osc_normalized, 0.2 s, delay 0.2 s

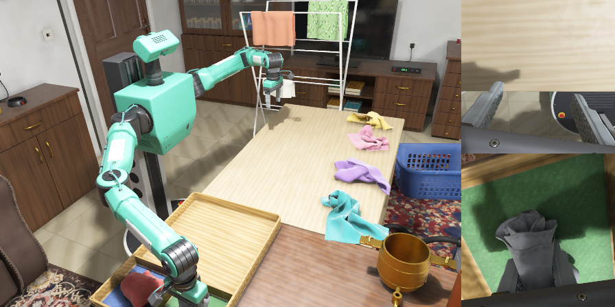R 646 -724 803, 0 0 -100, -100 10 0, 26. L 467 365 963, -1 1 -100, -19 -98 -1, 80. Base. Camera 1082 -1212 1668, -42 75 -51, 89 45 -7

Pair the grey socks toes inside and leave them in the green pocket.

[-0.004, 0.005, -0.005, 0.000, 0.000, 0.000, 0.21, 0.000, 0.000, 0.000, 0.000, 0.000, 0.000, -0.46, 0.000, 0.000, 0.000]
